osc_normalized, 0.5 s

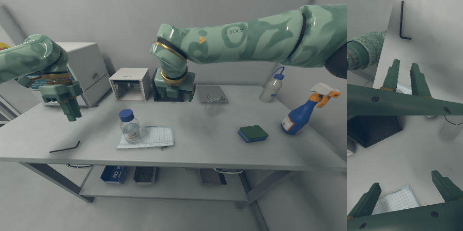R 568 4 1076, 54 -5 -84, -18 -98 -6, 95. L 503 382 1022, -25 -3 -97, 96 11 -26, 22. Camera 185 3 1302, 76 2 -64, 3 -100 0

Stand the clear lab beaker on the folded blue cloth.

[0.405, -0.570, -0.068, 0.042, 0.164, -0.467, -0.91, -0.002, 0.000, 0.001, 0.000, 0.000, 0.000, 0.61]
